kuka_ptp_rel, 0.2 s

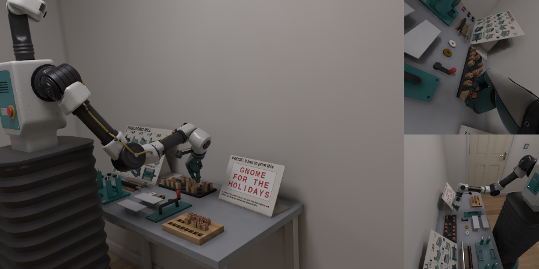R joints 22 18 79 49 -83 -77, 516 -277 97, 16 -7 -98, 33 94 -1, 5, tips 15 32 124, 16 60 125, 7 45 63, -10 41 57, -22 41 52. Torso joints 461. Base. Camera -597 -1271 595, 75 63 -20, 63 -77 -8

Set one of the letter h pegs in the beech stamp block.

PTP_REL {A1 -11.30, A2 4.49, A3 14.30, A4 -3.23, A5 6.40, A6 17.90}
GRIP(0.0)
